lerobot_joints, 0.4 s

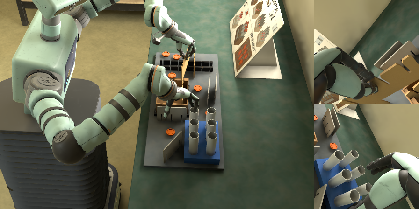R joints 84 85 -44 107 121 -86 41, 534 -258 214, 0 0 -100, 86 51 0, 81, tips 13 -10 103, 18 89 104, 3 90 105. L joints 114 56 -80 112 98 -100 113, 547 82 172, 7 6 -100, -100 0 -7, 0, tips 12 -33 105, 20 -42 106, 6 -46 105. Torso joints 172. Base. Camera 544 -1227 1146, -6 73 -68, 100 7 -2
{"right_j1.pos": 83.7, "right_j2.pos": 85.2, "right_j3.pos": -43.7, "right_j4.pos": 107.4, "right_j5.pos": 120.5, "right_j6.pos": -86.2, "right_j7.pos": 40.6, "right_grip.pos": 100, "right_thumb_x.pos": 12.8, "right_thumb_y.pos": -10.5, "right_thumb_z.pos": 103.3, "right_index_x.pos": 17.8, "right_index_y.pos": 89.1, "right_index_z.pos": 104.2, "right_middle_x.pos": 3.5, "right_middle_y.pos": 89.7, "right_middle_z.pos": 105.3, "left_j1.pos": 114.3, "left_j2.pos": 56.3, "left_j3.pos": -79.6, "left_j4.pos": 111.7, "left_j5.pos": 98.4, "left_j6.pos": -99.8, "left_j7.pos": 112.9, "left_grip.pos": 0, "left_thumb_x.pos": 12.0, "left_thumb_y.pos": -32.5, "left_thumb_z.pos": 104.7, "left_index_x.pos": 19.7, "left_index_y.pos": -42.5, "left_index_z.pos": 105.6, "left_middle_x.pos": 5.6, "left_middle_y.pos": -45.7, "left_middle_z.pos": 104.9, "t1.pos": 171.9, "forward.pos": 0.0, "left.pos": 0.0, "turn_left.pos": 0.0}

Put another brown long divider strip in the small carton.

{"right_j1.pos": 83.7, "right_j2.pos": 85.1, "right_j3.pos": -43.7, "right_j4.pos": 107.4, "right_j5.pos": 120.5, "right_j6.pos": -86.1, "right_j7.pos": 40.6, "right_grip.pos": 100, "right_thumb_x.pos": 12.6, "right_thumb_y.pos": -10.3, "right_thumb_z.pos": 103.3, "right_index_x.pos": 17.8, "right_index_y.pos": 89.0, "right_index_z.pos": 104.3, "right_middle_x.pos": 3.4, "right_middle_y.pos": 89.6, "right_middle_z.pos": 105.3, "left_j1.pos": 121.5, "left_j2.pos": 43.0, "left_j3.pos": -83.7, "left_j4.pos": 110.1, "left_j5.pos": 104.1, "left_j6.pos": -105.2, "left_j7.pos": 126.7, "left_grip.pos": 0, "left_thumb_x.pos": 14.1, "left_thumb_y.pos": -42.3, "left_thumb_z.pos": 101.5, "left_index_x.pos": 18.8, "left_index_y.pos": -41.5, "left_index_z.pos": 104.4, "left_middle_x.pos": 5.3, "left_middle_y.pos": -43.8, "left_middle_z.pos": 103.8, "t1.pos": 171.9, "forward.pos": 0.1, "left.pos": -0.2, "turn_left.pos": 0.0}
